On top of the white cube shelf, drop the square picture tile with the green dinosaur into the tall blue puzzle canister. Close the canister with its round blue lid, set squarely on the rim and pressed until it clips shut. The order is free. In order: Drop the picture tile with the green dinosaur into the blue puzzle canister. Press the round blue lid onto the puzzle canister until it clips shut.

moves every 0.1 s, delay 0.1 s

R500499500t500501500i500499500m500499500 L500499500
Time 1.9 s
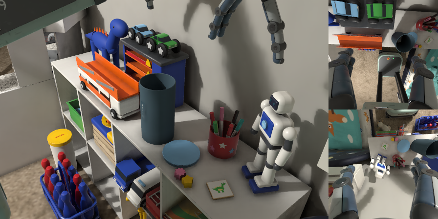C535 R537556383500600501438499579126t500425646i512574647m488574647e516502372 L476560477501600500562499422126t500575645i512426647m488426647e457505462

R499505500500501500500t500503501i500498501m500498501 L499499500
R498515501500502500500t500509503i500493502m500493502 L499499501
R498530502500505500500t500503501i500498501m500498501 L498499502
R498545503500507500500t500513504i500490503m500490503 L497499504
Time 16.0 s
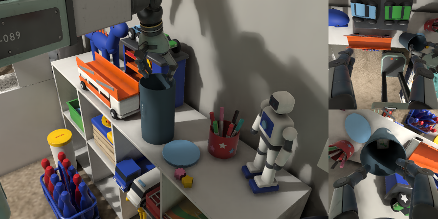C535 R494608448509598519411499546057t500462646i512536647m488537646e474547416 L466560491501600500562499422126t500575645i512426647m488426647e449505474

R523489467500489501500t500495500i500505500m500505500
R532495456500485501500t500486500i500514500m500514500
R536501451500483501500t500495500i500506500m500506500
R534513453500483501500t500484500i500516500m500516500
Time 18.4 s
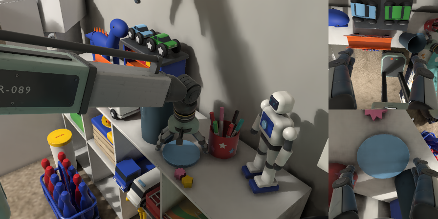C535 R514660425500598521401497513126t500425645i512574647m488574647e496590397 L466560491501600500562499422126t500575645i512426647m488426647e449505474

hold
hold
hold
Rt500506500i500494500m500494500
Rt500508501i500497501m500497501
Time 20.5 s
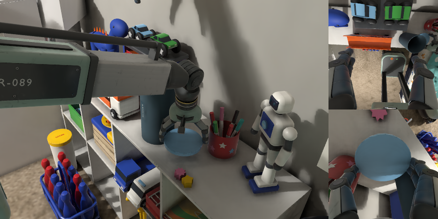C535 R514648425500598521401497513112t500435647i512565648m488563648e496581396 L466560491501600500562499422126t500575645i512426647m488426647e449505474

R499449501
R498440501
R499437501
R499436501
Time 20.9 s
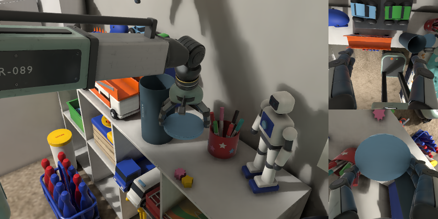C535 R514631425500598521401497513112t500435647i512565648m488563648e495568396 L466560491501600500562499422126t500575645i512426647m488426647e449505474

R499436503
R493438510
R486444519500501499500
R475461531
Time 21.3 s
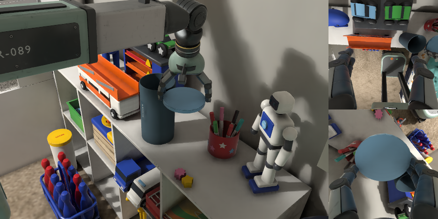C535 R513610427500598521401498513112t500435647i512565648m488563648e494550397 L466560491501600500562499422126t500575645i512426647m488426647e449505474

R467479542
R463495548
R464502549500500499500
R470504540
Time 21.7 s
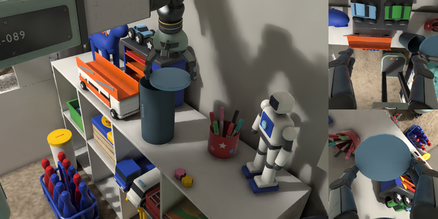C535 R502603441502598521401499514112t500435647i512565648m488563648e485542407 L466560491501600500562499422126t500575645i512426647m488426647e449505474

R477503529
R487501516
R494500508
hold
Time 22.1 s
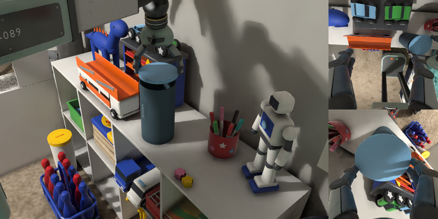C535 R494604450503598521401500514112t500435647i512565648m488563648e478543417 L466560491501600500562499422126t500575645i512426647m488426647e449505474

hold
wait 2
R499504498
R499509497
R498512497
